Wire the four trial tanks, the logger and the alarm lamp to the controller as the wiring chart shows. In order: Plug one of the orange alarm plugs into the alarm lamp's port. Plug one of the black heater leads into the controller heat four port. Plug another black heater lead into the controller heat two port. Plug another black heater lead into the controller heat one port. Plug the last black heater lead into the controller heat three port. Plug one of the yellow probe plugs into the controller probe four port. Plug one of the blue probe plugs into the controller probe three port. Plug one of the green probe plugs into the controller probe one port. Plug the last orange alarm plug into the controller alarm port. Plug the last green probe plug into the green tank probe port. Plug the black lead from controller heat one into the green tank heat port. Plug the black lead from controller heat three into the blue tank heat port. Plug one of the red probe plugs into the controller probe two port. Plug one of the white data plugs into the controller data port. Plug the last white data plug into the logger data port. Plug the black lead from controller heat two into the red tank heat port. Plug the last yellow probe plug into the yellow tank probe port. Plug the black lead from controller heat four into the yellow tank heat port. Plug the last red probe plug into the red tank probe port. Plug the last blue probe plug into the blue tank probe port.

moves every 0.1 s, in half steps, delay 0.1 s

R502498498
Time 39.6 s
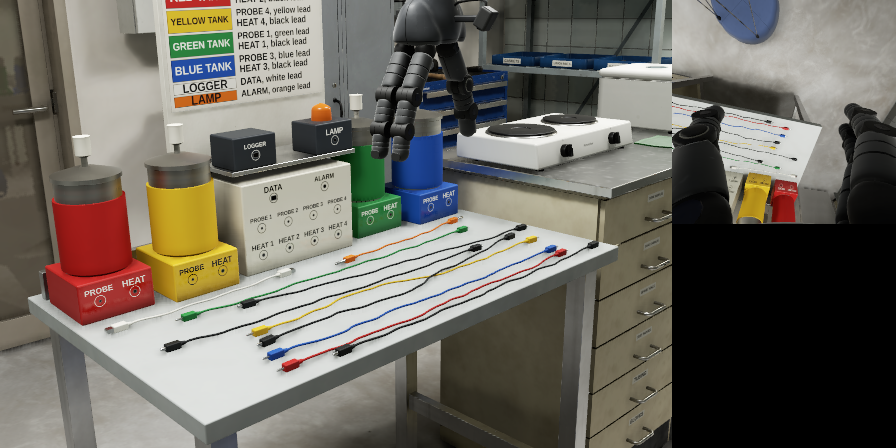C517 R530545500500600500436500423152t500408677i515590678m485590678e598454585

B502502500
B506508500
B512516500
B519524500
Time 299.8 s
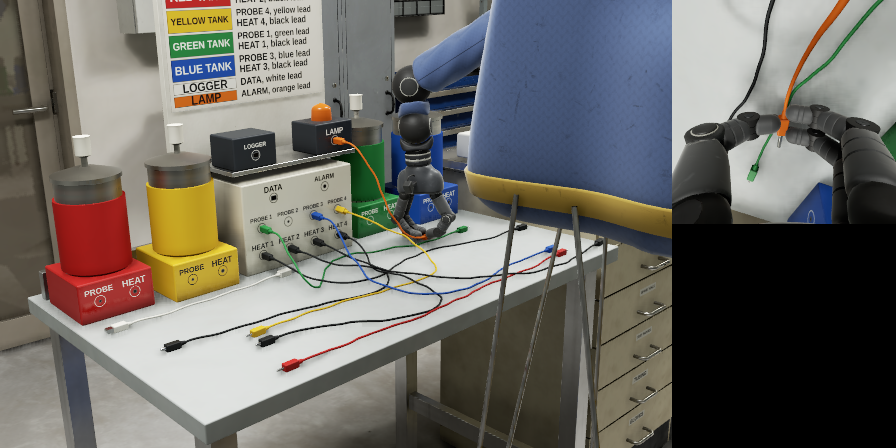C517 R550641692508600498414508550005t500484659i515511659m485513660e628494662

R500468496500496498500
R502460494502490496500
R506450482504480494500
R507442468504472492500
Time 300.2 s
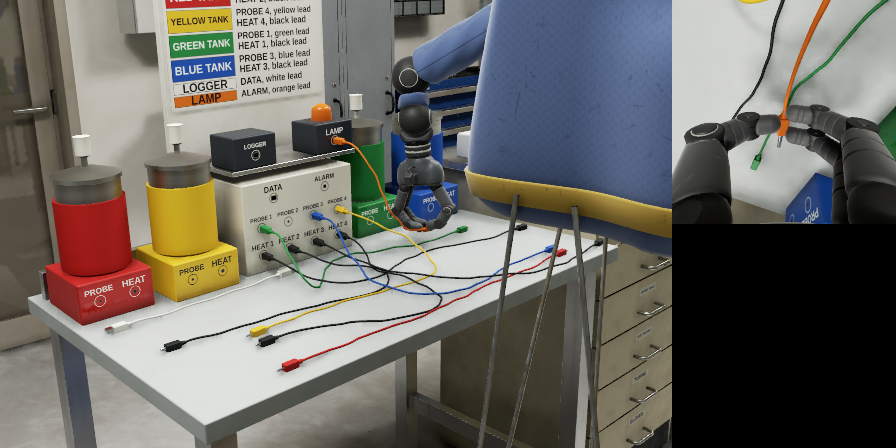C517 R550635692509600499412509548005t500484659i515511659m485513660e629491662

R509442458504470490500
R509446454504470490500e500472502
R505454454504468490500
R499458456504470490500
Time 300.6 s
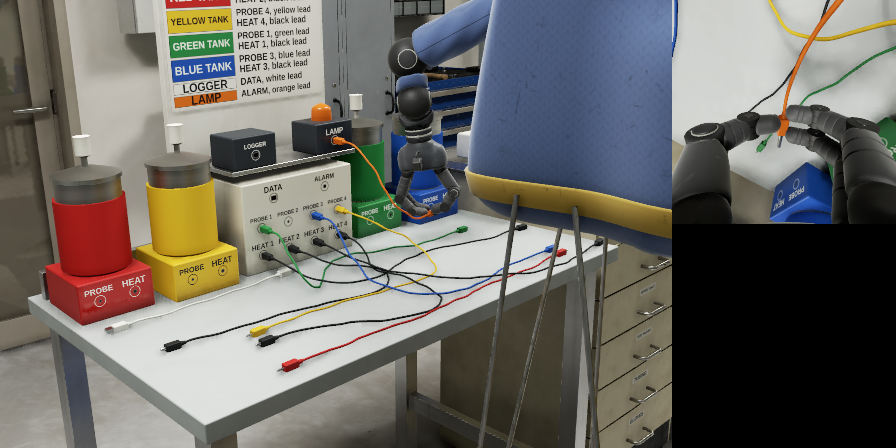C517 R552624684514599505405512528005t500484659i515511659m485513660e632485663

R491462450504470490500
R487466446504470490500
R483466444504470490500
R479468440504468490500e442460505
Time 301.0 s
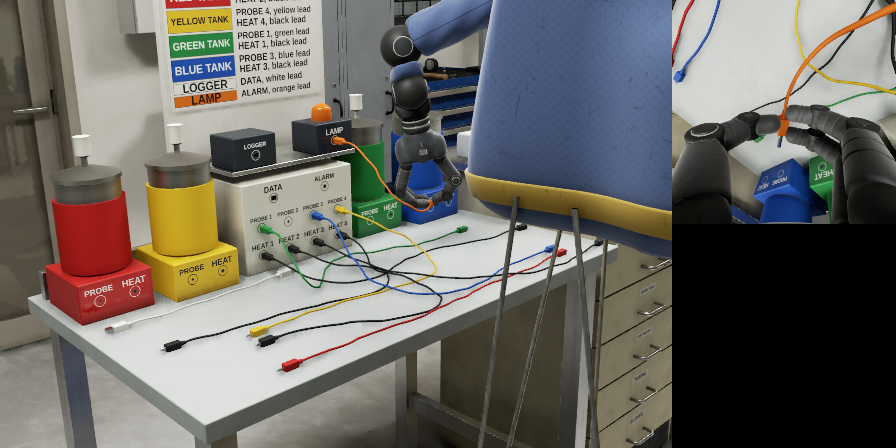C517 R551616675518598512402518506005t500484659i515511659m485513660e630481663

R473470441504468490500
R467470443504470490500
R469476445504470490500e426464499
R465474451504470490500e414450496
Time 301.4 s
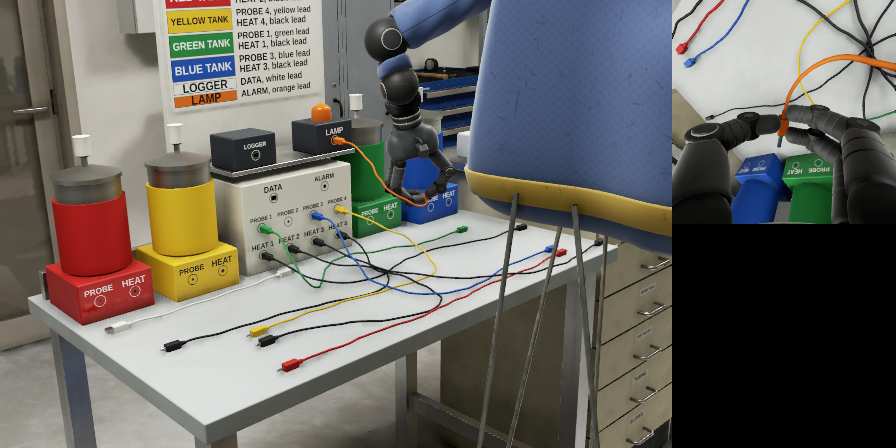C517 R545610663521596520405525483005t500485659i515511659m485513660e618475664

R453472455504470490500
R445476455504470490500e408470490
R435476455504470490500e390456482
R429478455504472490500
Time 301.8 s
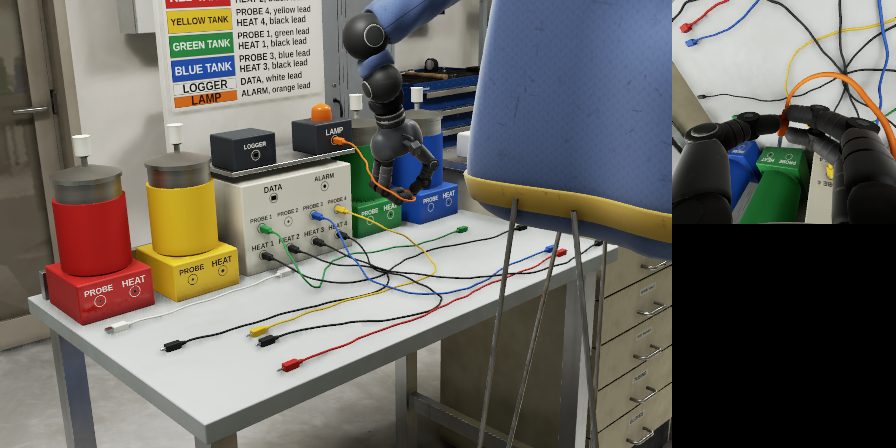C517 R535605653522593528413532463005t500485659i515511659m485513660e599465662

R427480457504472492500e406484478
R427480465504470492500e405474472
R440486481504470492500e409462468
R454492495504474492500
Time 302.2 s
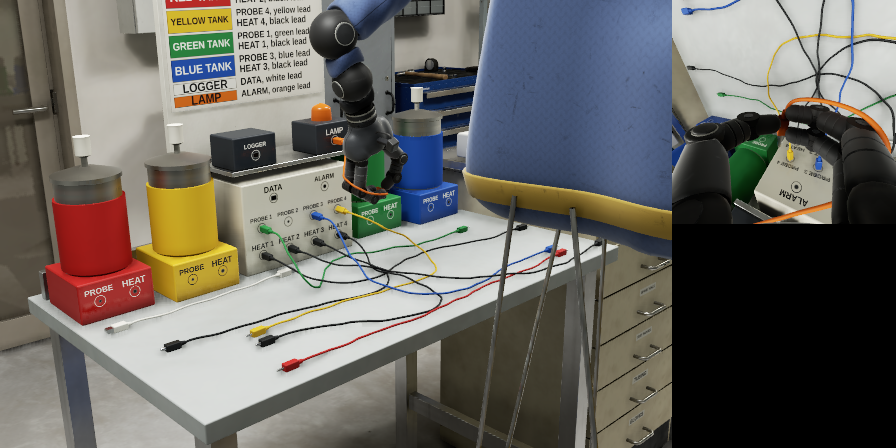C517 R520601646521591535424538447005t500484659i515511659m485512660e576458657

R456498513506478494500e454492483
R455506531506482496500
R455506537506484498500
R459508539506486498500
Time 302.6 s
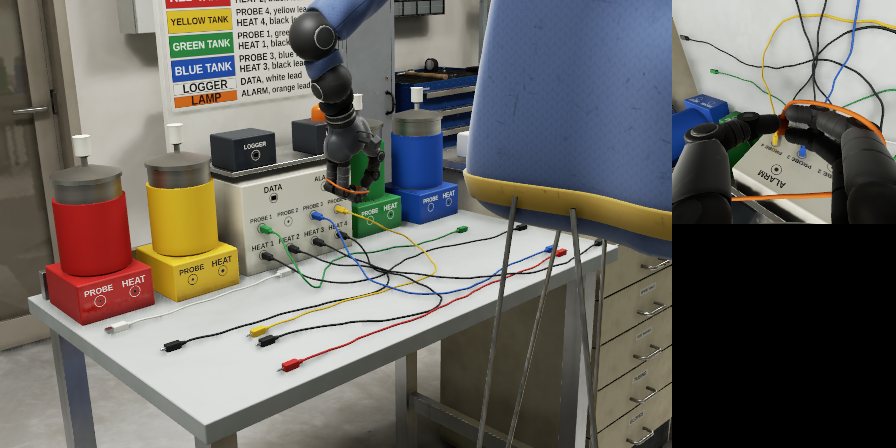C517 R510601651521590538433541438005t500484659i515511659m485512660e567455653

R469508537
R481508532e500524504
R493506528
R500502524
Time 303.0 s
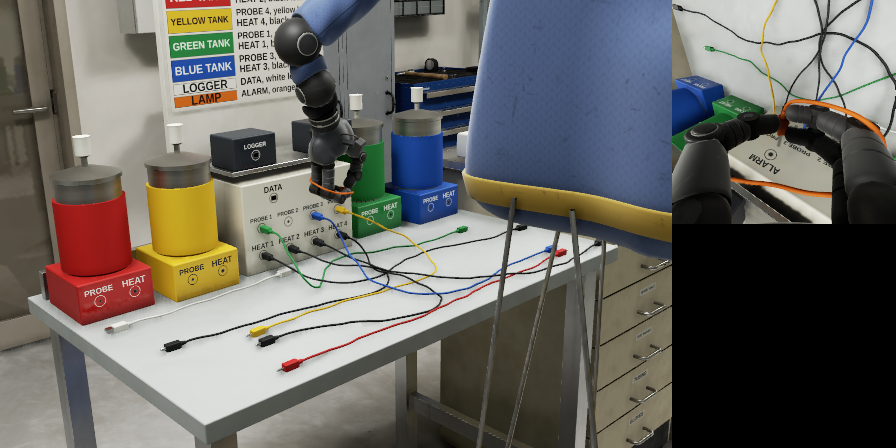C517 R503603658520589541437543435005t500484659i515511659m485512660e564458652

R502498516
R502498508
hold
R500498498
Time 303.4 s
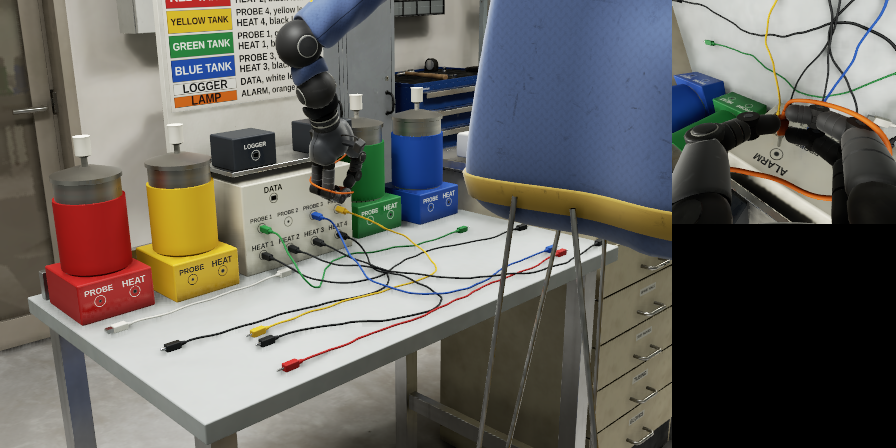C517 R503604663519589541438544435005t500484659i515511659m485512660e565459653

hold
hold
R500498500
R498498502502498502500
R496496502
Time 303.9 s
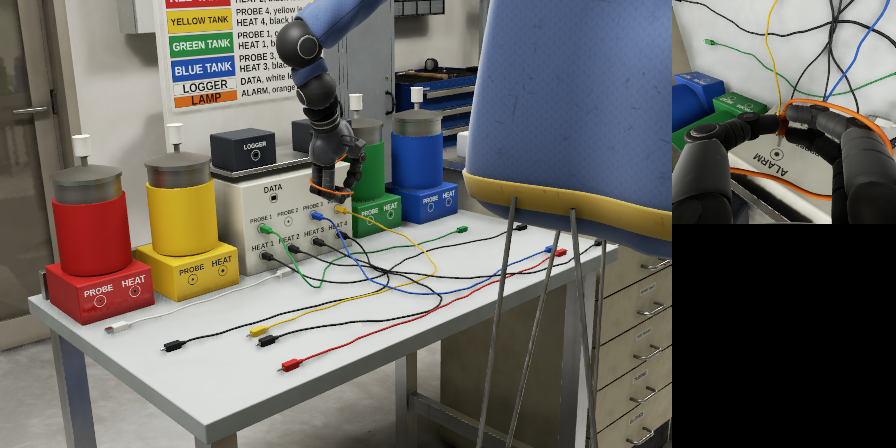C517 R503604663519589541438544435005t500484659i515511659m485512660e565459653

R494496504
R492496504502500502500
R492496504
R494496504
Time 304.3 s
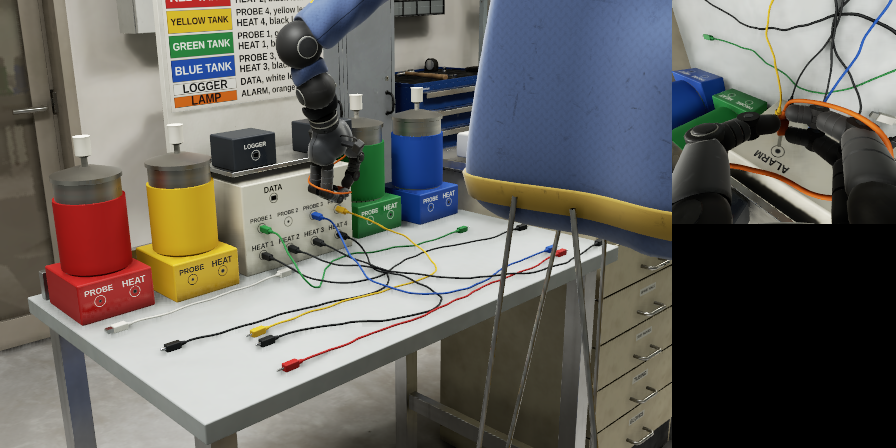C517 R501604665518589543438544435005t500484659i515511659m485512660e565459653

R496496504
R496496502
R496496502
R496496502
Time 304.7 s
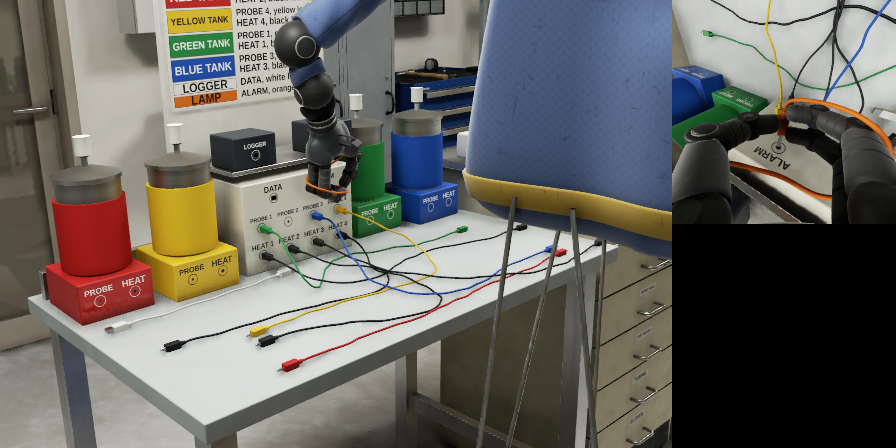C517 R500604666517589543437544435005t500484659i515511659m485512660e565459653

R496498502
R498498502
hold
R500496498
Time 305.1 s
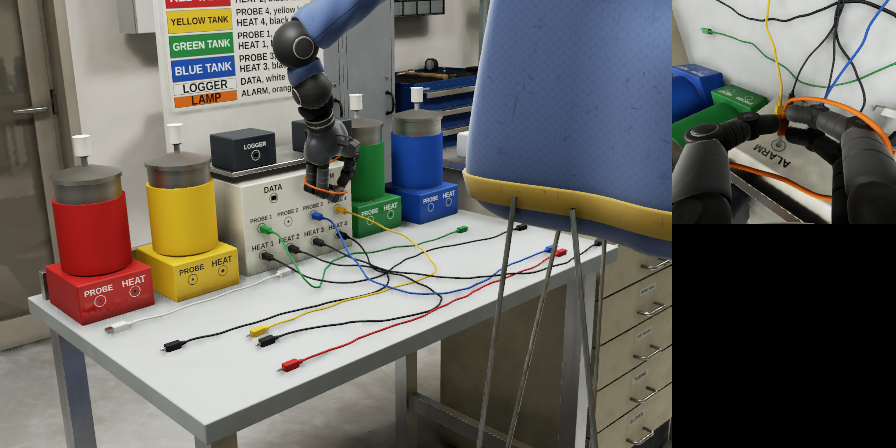C517 R499604667518589543438544435005t500484659i515511659m485512660e565460653

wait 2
R500496498
hold
R498496500
R498496500
R496496500
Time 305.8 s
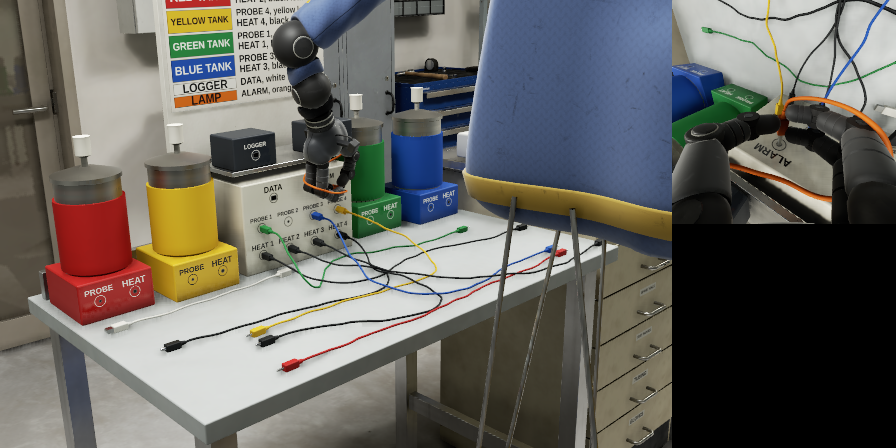C517 R499604668517589543437544435005t500484659i515511659m485512660e565460653

R496496500
R496496502
R496496504
R496496504
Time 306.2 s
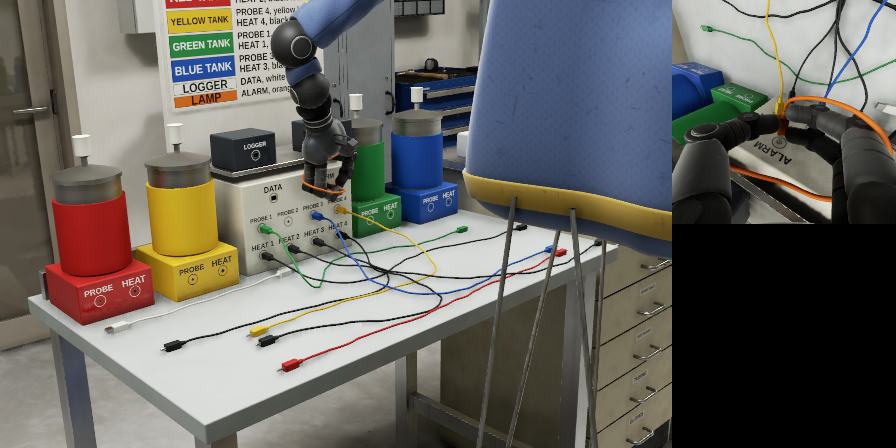C517 R498604669518589543437544435005t500484659i515511659m485512660e564460653

R496496504
R494496506
R494496504
hold
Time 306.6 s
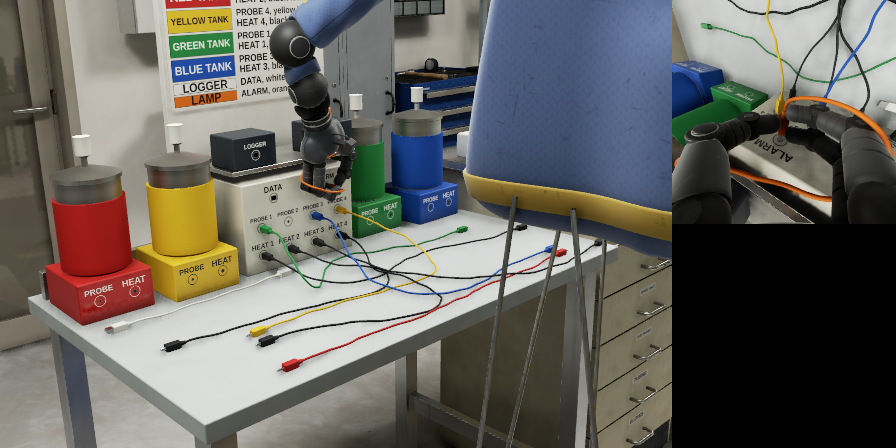C517 R497604670518589543437544435004t500484659i515511659m485513660e564460653

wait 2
Rt500512493i500492496m500490495
Rt500514492i500490495m500488494
R498496500t500515491
R496496500i500489494m500487493
R496496502
R494496502i500488494
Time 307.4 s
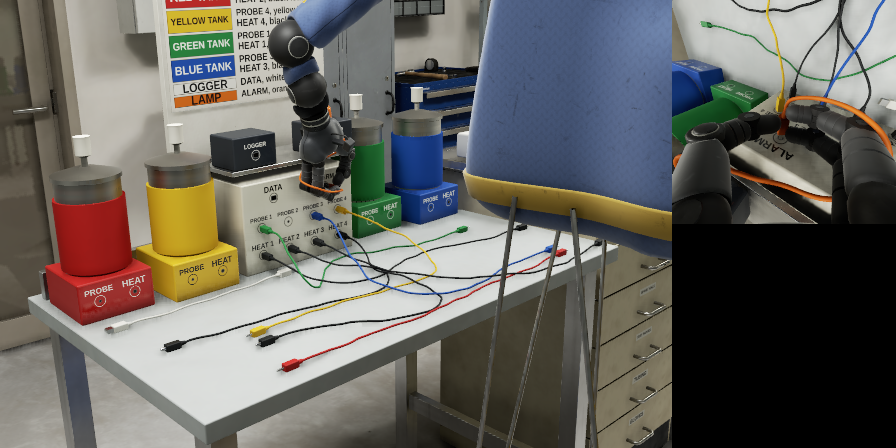C517 R497604670518589543437544435004t500485659i515511660m485513661e564460653

R494496504
R492496504
R492496506
R492496506
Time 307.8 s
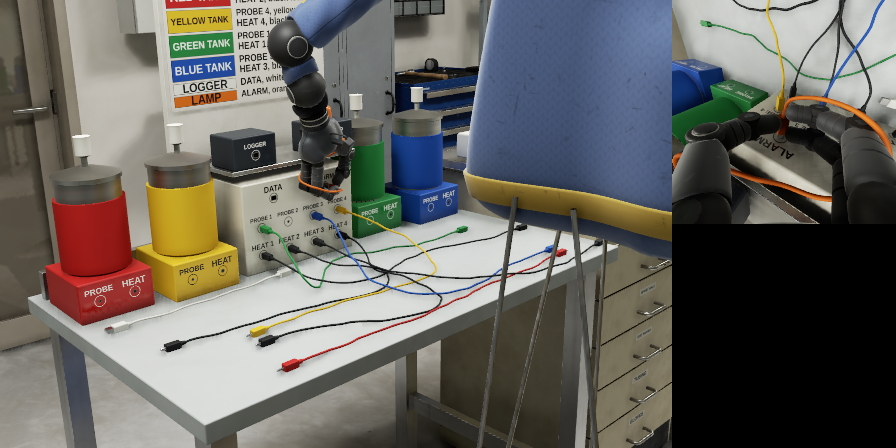C517 R496604671518589543437544435004t500485659i515511660m485512661e563460653

R492496506
hold
R494496504
R494496504
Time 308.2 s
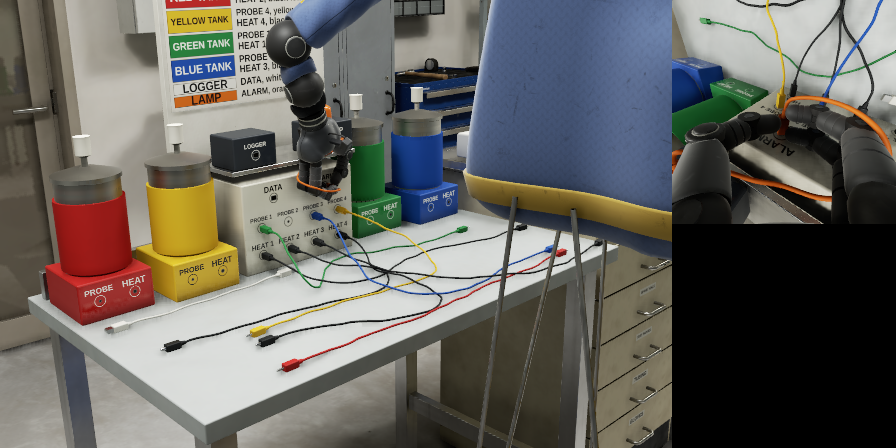C517 R496604672518589543437544436004t500485659i515511660m485512661e563461653

R494496504
R494494504
hold
R494494502
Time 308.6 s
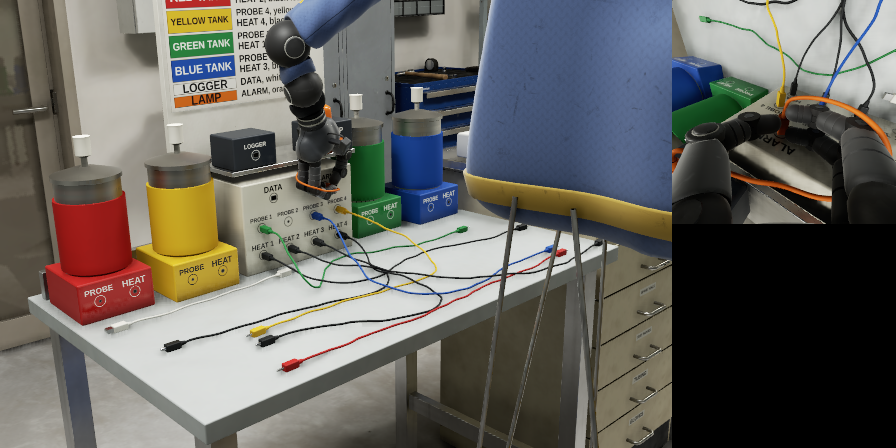C517 R495604672518589543437544435004t500485659i515511660m485512661e563461652

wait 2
R496494502t500512492i500491495m500489494
R498496500t500509495i500493497m500491496e496498498
Rt500508496i500494498m500493497
R498496498t500506496i500495498m500494497
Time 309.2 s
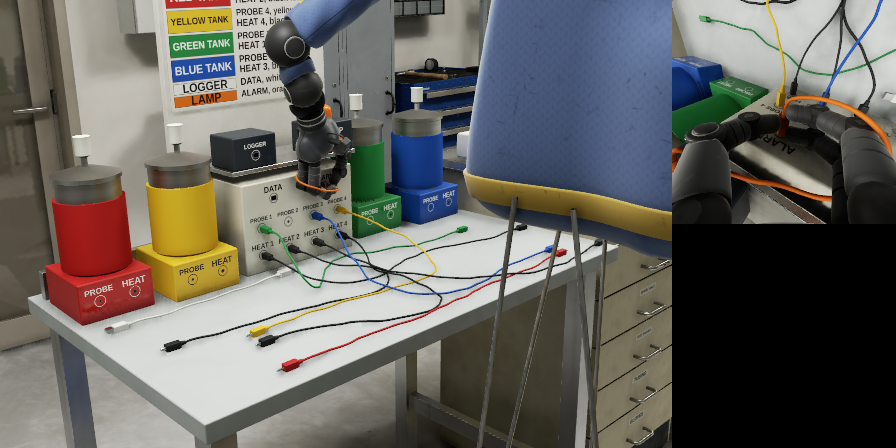C517 R495604672518589543437544435004t500485659i515511660m485512661e562460652

Rt500505497i500496498m500495497
hold
Rt500504498i500497499m500496498
hold
R500496496
R502496496i500498499
R502496494t500503498
R504496494
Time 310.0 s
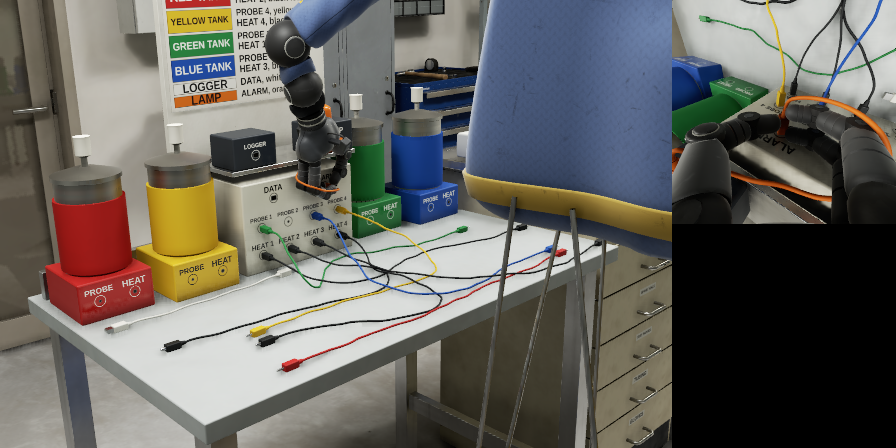C517 R495604672517589543437544435004t500485660i515511660m485512661e562460652

Rm500497498
hold
R502496494
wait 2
Rt500500499i500501500m500499499
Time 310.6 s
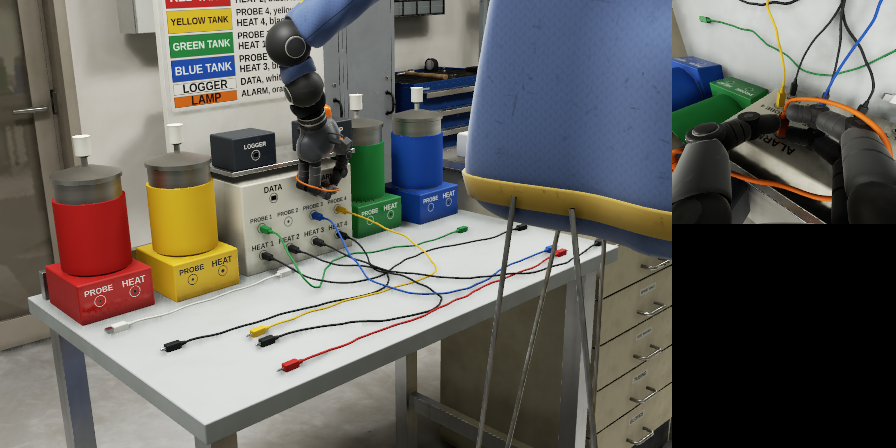C517 R495604672517589543437544435004t500485659i515511660m485513661e563460652

Rt500496500i500507500m500505499
Rt500493499i500510500m500508499
Rt500492500i500510500m500509500
Rt500493500i500508500m500508500
Rt500495500i500506500
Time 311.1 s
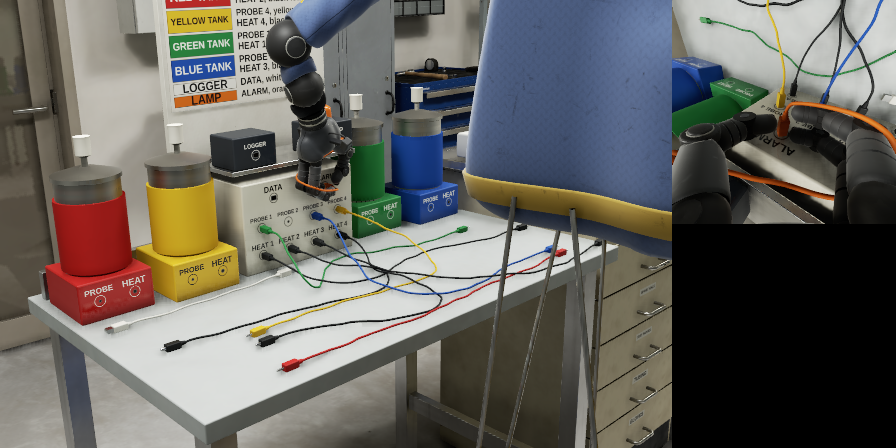C517 R495604672517589543437544435017t500479659i515519660m485519660e563460652

hold
Rm500502500
hold
R500494496t500499500i500501500
R500492494t500502499i500499499m500499499
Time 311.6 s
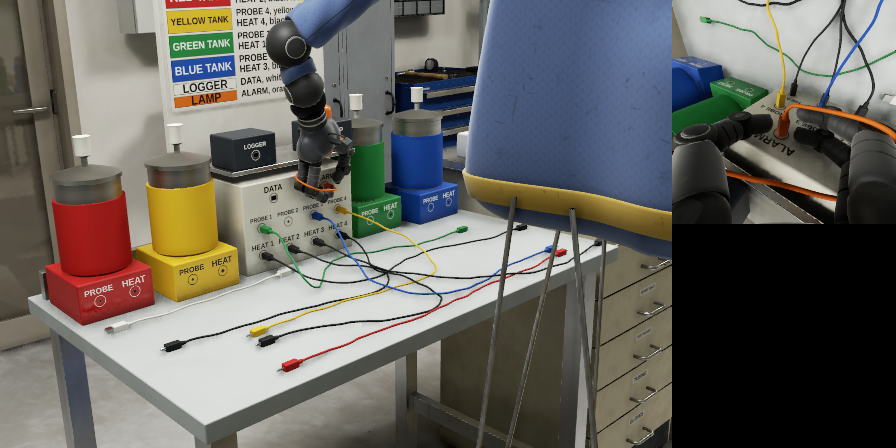C517 R495604672517589543438544435026t500475658i515524660m485523660e563460652

R500488494t500505499i500497499m500497499
R500484492t500507497i500495498m500495498
R502482490t500507497i500495498m500494498
R502478490t500504499i500497499m500496499
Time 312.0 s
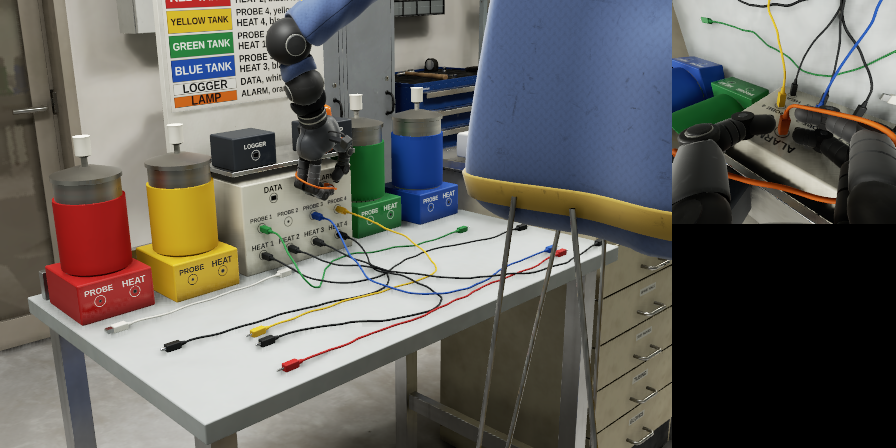C517 R495603671517589543438544435018t500480657i515521659m485521659e563459652

R504474488t500501501
R506470486i500499500m500500501
R508468484t500499501
R508466482t500499501m500500501
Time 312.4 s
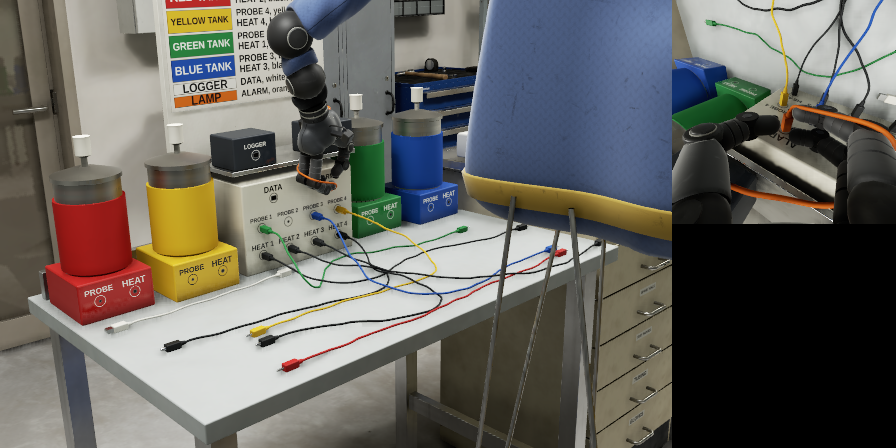C517 R496599671517589543438544435012t500484656i515520661m485517658e565457653

R510464480
R510464480t500499501
R510468480t500494502i500496494m500504501
R508472482t500494501i500493491
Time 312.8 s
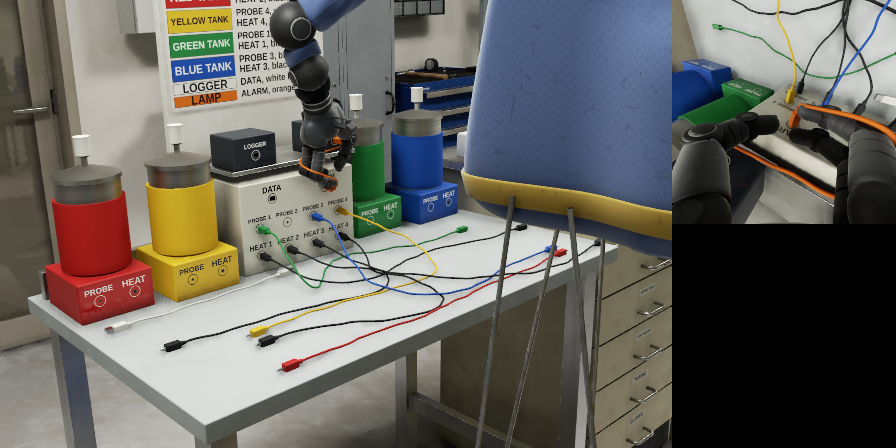C517 R498595669517588544437544436017t500483657i515527666m485517659e567454653

R506474484i500490490
Ri500485488
Ri500482486
Ri500479484
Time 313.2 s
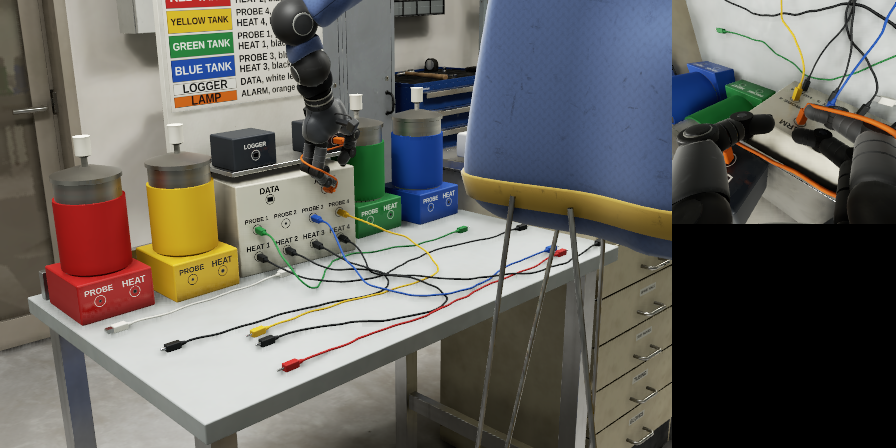C517 R499593667517588544437544436028t500477658i515534667m485521660e567452653

Ri500478483
Ri500477482
Ri500476482
R502492496498500500500m500501500
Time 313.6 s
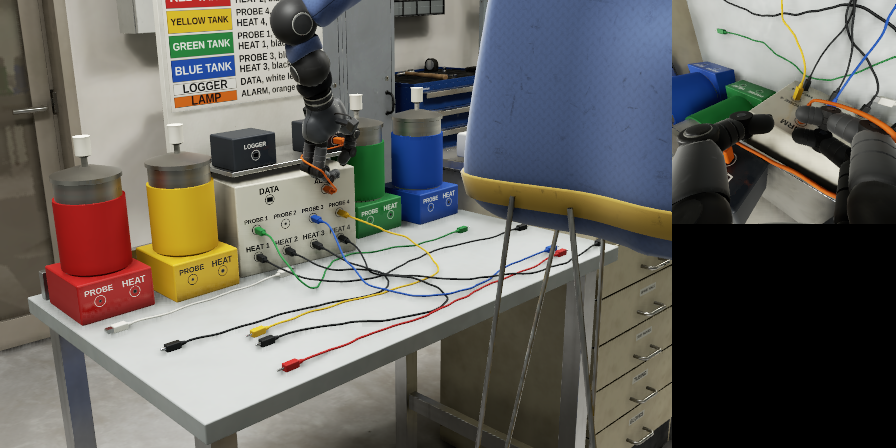C517 R499592667517588544437544436019t500477658i515516653m485521660e567452653

R500500498i500499500e498502500
Ri500503504
R498498498i500505506
Ri500507507
